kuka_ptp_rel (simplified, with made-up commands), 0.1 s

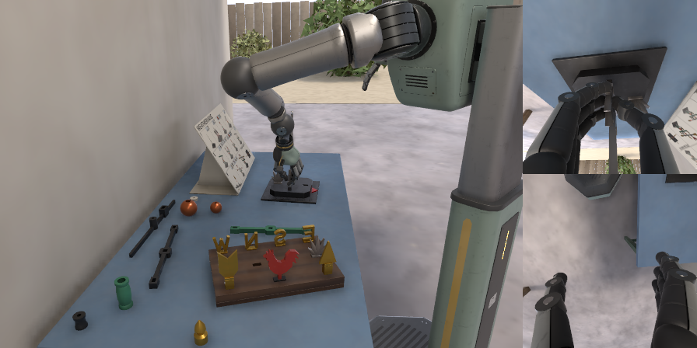R joints 134 62 -130 115 -81 17 97, 459 -372 353, 0 0 -100, 76 65 0, 126, tips 0 -75 145, 23 74 147, 0 74 147, -23 74 147. L joints 70 45 -103 104 -43 -18 -14, 497 125 81, 19 -32 -93, 89 45 3, 5, tips 0 10 145, 23 -7 146, 0 -12 146, -23 -9 145. Torso joints 805. Base. Camera -440 1050 609, 71 -60 -36, -65 -76 -2

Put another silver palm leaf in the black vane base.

L: PTP_REL {A1 -0.17, A2 -0.08, A3 -0.05, A4 -0.23, A5 0.20, A6 0.00, A7 -0.19}
L: GRIP(0.0)
